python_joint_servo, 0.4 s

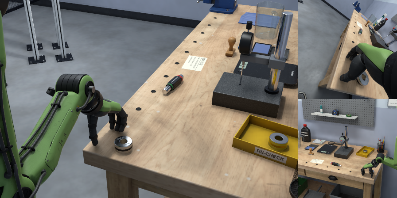R joints -19 9 128 -74 15, 371 -202 16, -1 0 -100, 99 -16 -1, 66, tips 15 6 125, 21 87 126, 4 88 125, -12 88 122. Torso joints 809. Camera -297 -626 605, 78 34 -52, 40 -92 0
arm.servo_j([-0.325, 0.166, 2.241, -1.290, 0.265])
arm.gripper.move(0.066)
arm.move_thumb(0.015, 0.006, 0.125)
arm.move_index(0.021, 0.087, 0.126)
arm.move_middle(0.004, 0.088, 0.125)
arm.move_ring(-0.012, 0.088, 0.122)
torso.move(0.809)

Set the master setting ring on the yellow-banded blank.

arm.servo_j([-0.320, 0.170, 2.263, -1.316, 0.268])
arm.gripper.move(0.067)
arm.move_index(0.021, 0.088, 0.126)
